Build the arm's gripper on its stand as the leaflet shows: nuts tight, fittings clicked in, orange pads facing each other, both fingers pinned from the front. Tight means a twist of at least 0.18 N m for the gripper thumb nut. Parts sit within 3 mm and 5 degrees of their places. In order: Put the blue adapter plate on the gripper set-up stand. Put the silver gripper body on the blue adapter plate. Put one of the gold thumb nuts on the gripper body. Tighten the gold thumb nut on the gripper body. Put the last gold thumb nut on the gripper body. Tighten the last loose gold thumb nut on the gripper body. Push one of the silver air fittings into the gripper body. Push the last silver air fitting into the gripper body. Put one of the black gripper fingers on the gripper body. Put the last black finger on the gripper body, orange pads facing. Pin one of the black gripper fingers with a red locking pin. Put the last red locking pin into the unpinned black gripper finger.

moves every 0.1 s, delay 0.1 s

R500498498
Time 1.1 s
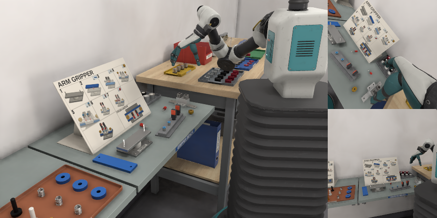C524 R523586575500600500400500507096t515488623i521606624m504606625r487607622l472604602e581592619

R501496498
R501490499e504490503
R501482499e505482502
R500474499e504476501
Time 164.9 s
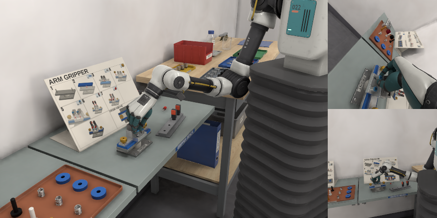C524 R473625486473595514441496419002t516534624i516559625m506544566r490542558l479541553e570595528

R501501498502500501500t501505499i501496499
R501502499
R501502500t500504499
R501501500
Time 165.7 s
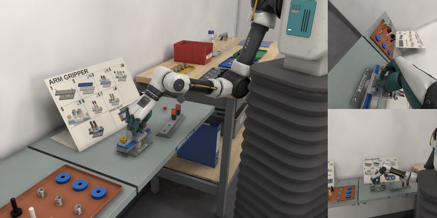C524 R473627486473595517441497419003t516534624i516559626m507544568r490541561l479540555e570595527

hold
Ri500496499
Rt500506499i501494498m500500499r500500499
R501500500i501493498m500500498r499500498l500501499
R501502499i501494498l500501498
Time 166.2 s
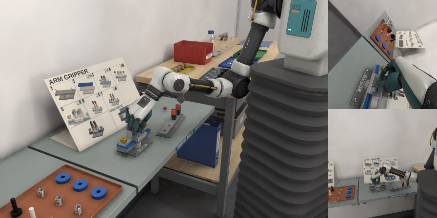C524 R473626486473595517441497419002t516534624i516559625m507544569r490541561l479540556e570595527

R501505499t500505499i500495499r500501498
R501506499t500504499i500497499r500501500
Rt501503499i500498499m500500501r500500501l500499501
Rt501502499m500500502r500499502
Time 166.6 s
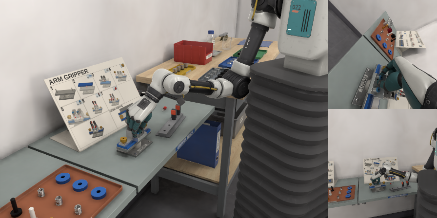C524 R472628486472595517441497419002t515534625i516558625m507544567r490542560l479541554e571595527

R501498500i500499500r500499502l501499502
R501495500t502504499i501496499m500500502
R501494500t502509498i502491498m500500499r500501500l500501500
Ri501491497m500500497r500501497l500501498
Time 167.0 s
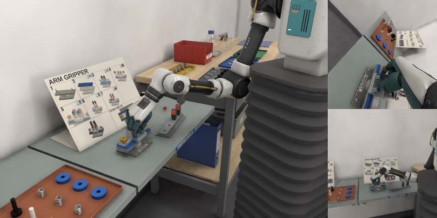C524 R473628486473595517441497419003t515534624i516559626m507544570r490541562l479539556e571595527

Rt501507498
Rt500505499i500494498m500500497r500501497l500501498
Rt500504499i501496499m500500499r500500499
Rt500502500i500498500r500500501l500500501
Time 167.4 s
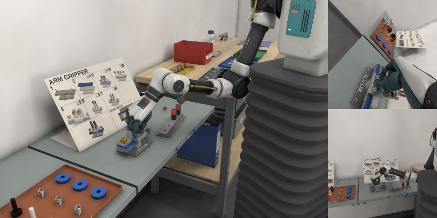C524 R472628486473595517441497419002t516534625i516559625m507544566r490542558l478541553e570595527

Rt500499500i500501500m500500501
Rt500497500i499503500
Rt500496499i499505499m500500501
hold
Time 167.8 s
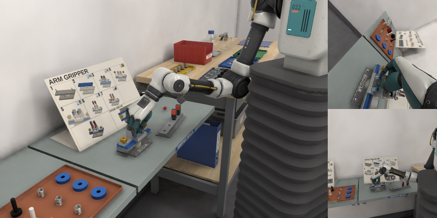C524 R472627486473595517441497419006t516532625i515561626m507544567r490542560l478541555e570595527

Ri500503500m500499503r500500502l501499502
Rt500499500m499499505l501498503
R501498500m499500505r500500502
R501487500m500500502r500500502l500500502
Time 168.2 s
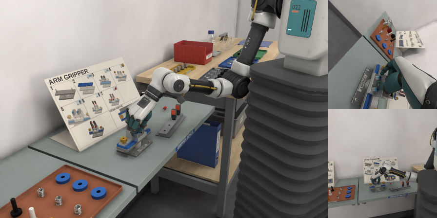C524 R472627486473595517441497419010t515530624i515565625m506543571r490542562l479539557e570595527

R502475501500501500500m500500502r500500502l500500502
R507472509499507499500m500500502r500500502
R512476517498513497500
R516483523498516497500r500499501
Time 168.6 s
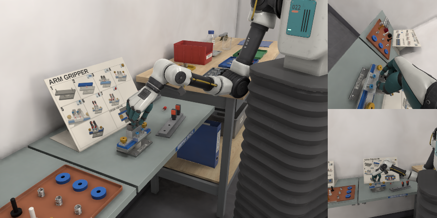C524 R474619489475595517436497423010t515529624i515565625m506543574r490542564l479539559e570595528

R517488525498517497500
R517492525498518497500r500499501
R517493524497518497500
R517494524497518497500
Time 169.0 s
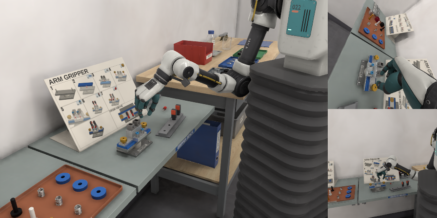C524 R481614500484597519419498442010t515529624i515565625m506543574r490540565l479539559e574596534

R516494524497518498500
R516494524497518498500
R516495525497517498500
R516496526497517498500
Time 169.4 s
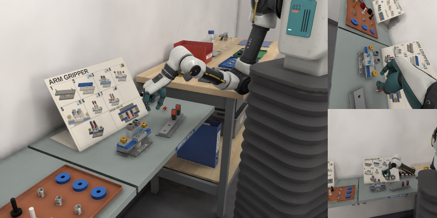C524 R488612510492598517406498465010t515529624i515565625m506543574r490540566l479539559e579597542

R517497527496518498500
R517499528496518498500
R517500528496517499500
R517501528496517499500
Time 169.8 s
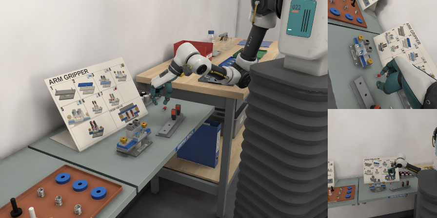C524 R494612521497599513401499487010t515529624i515565625m506543574r490540566l479539559e583594556

R516501528496518500500
R516501529496518500500
R517502529495517500500
R516505527495516500500
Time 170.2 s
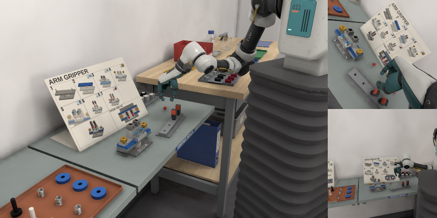C524 R501613533500600507401499513010t515529624i515565625m506543574r490540566l479539559e586586575

R515508525496516500500
R511516517498512500500
R506522508499507501500
R503517502
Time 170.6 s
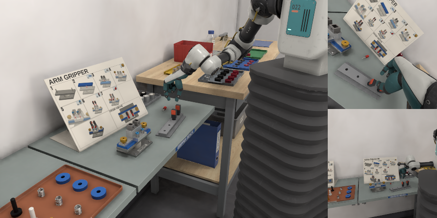C524 R507619545500600501406500535010t515529624i515565625m506543574r490540566l479539559e588572592

R501506500500501500500
hold
hold
hold
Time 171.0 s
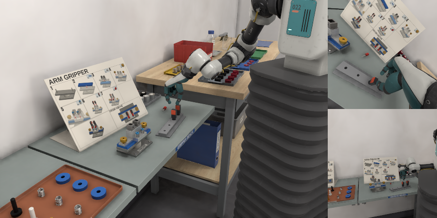C524 R508622545500600500407500536010t515529624i515565625m506543574r490540566l479539559e591574591

hold
R500499497
R499499496
hold
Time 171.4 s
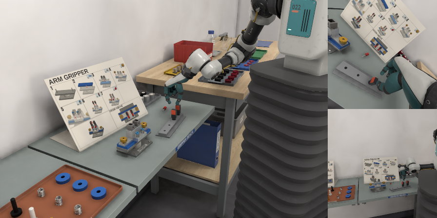C524 R508622545500600500407500536010t515529624i515565625m506543574r490540566l479539559e591575590

hold
hold
Rt500492500i500507500
hold
hold
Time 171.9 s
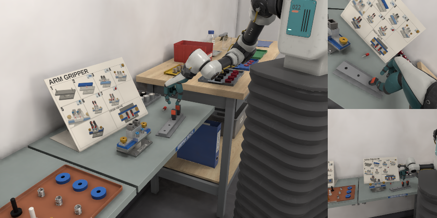C524 R508622545500600500407500536013t515527624i515567626m506543574r490540566l479539559e591575589

hold
hold
hold
R501505499
R502516499500502500500
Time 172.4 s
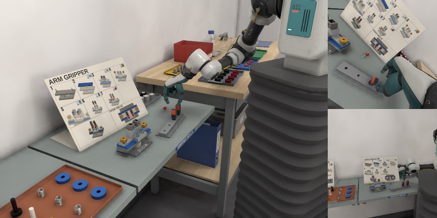C524 R508622545500600500407500536021t515522624i516572626m506543574r490540566l479539559e591575589

R502523499
R502522499
R501516499
R500507499
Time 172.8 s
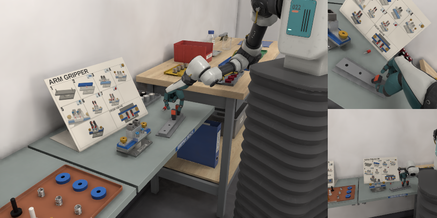C524 R508630545500600500408500538021t515521624i516572626m506543574r490540566l479539559e597581583

hold
hold
R500499498
hold
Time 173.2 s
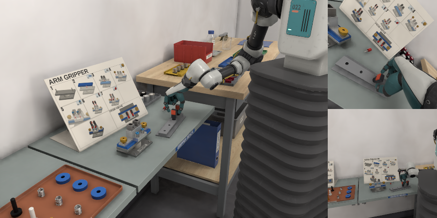C524 R509632545500600500407500538021t515521624i516572626m506543574r490540566l479539559e598582582

hold
Rt500505500i500495500
hold
Ri500495500
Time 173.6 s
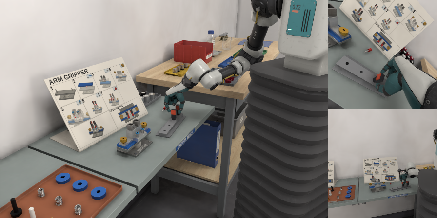C524 R509632545500600500408500538018t515524624i516569626m506543574r490540566l479539559e598582582

Rt500503500i500495500
Rt500503500i500495500
Rt500503500
Rt500501500
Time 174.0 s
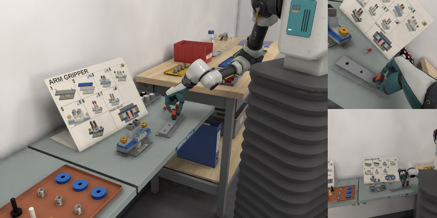C524 R509632545500600500408500538011t516528624i516564626m506543574r490540566l479539559e598582582

Rt500507498i501491497m500500499
Rt501515495i502483494m500500497r500500497l500501498
Rt501518494i503481493l501500497
Rt501518494m500500497r500500497l501501497
Rt501518494i503481493m500500497r500500497l501501498
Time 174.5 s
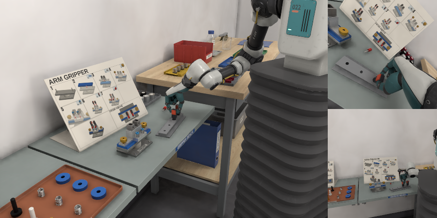C524 R509632545500600500408500538008t515530624i516561625m506543572r490540563l479539557e598582582

Rm500500497r500500497l500500498
Rt502517495i503482494m500500497r500500497l500500498
Rt502515495i503484494m500500497r500500497l500500498
R499497499t501513496i502486495m500500497l500501498
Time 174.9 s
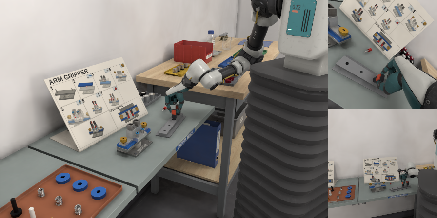C524 R509632545500600500408500538008t515530624i515561625m506544568r490540560l479540554e598582582

R499494499t501511497i502488496m500500497r500501498l500501498
R500490499t501510498i501490497m500500497
R500485498m500501498r499501499l500501499
R496480494500501500500t501510498i501491497r499501499l500501499
